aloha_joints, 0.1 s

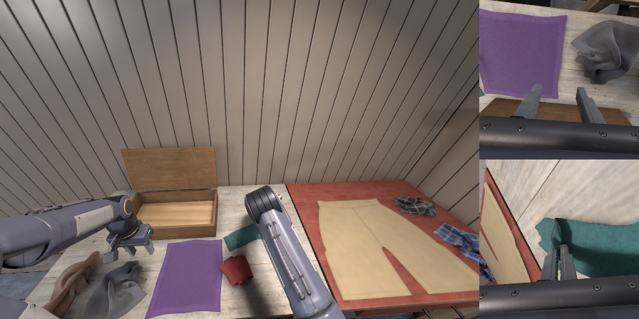R joints -25 77 -40 72 -12 68 47, 493 -255 35, -36 -55 -75, 41 63 -66, 4. L joints -34 13 -51 115 -11 52 -9, 368 310 221, 0 -1 -100, 0 100 -1, 51. Torso joints 563. Base. Camera 62 -5 796, 83 -6 -56, -8 -100 0
[-0.599, 0.223, -0.890, 2.010, -0.201, 0.900, -0.156, 0.46, -0.430, 1.349, -0.690, 1.253, -0.216, 1.191, 0.828, 0.03, 0.563, 0.000, 0.000, 0.000]

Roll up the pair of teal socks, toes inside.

[-0.599, 0.223, -0.890, 2.010, -0.200, 0.900, -0.157, 0.46, -0.426, 1.439, -0.699, 1.148, -0.226, 1.295, 0.851, 0.00, 0.563, 0.000, 0.000, 0.000]
